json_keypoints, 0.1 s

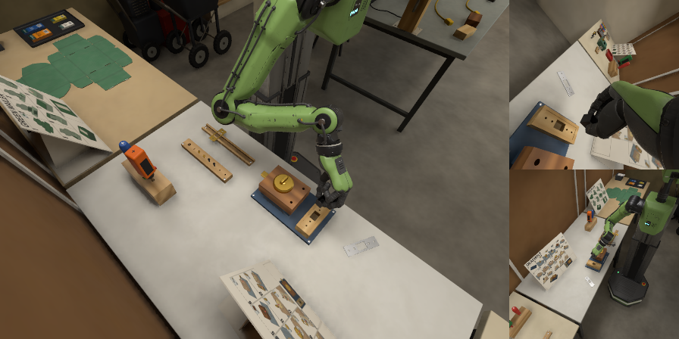R 368 -323 162, -3 -38 -93, 100 -7 0, 16, tips 15 31 125, 23 63 125, 6 62 125, -10 41 59. Base. Camera 473 -686 806, -40 37 -84, 68 74 1
{"arm": {"points": [371.6, -277.7, 273.3, 350.3, -321.5, 162.1, 386.4, -324.2, 162.1], "thumb": [15.0, 31.2, 125.2], "index": [23.2, 62.8, 125.1], "middle": [5.8, 62.1, 125.1], "ring": [-10.3, 41.4, 59.1]}, "base": [0.0, 0.0, 0.000]}

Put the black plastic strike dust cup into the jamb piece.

{"arm": {"points": [368.2, -277.4, 250.9, 356.8, -322.4, 139.8, 378.2, -322.9, 139.8], "thumb": [14.8, 38.2, 123.6], "index": [23.6, 60.0, 124.6], "middle": [5.7, 58.8, 123.9], "ring": [-10.3, 41.4, 59.0]}}
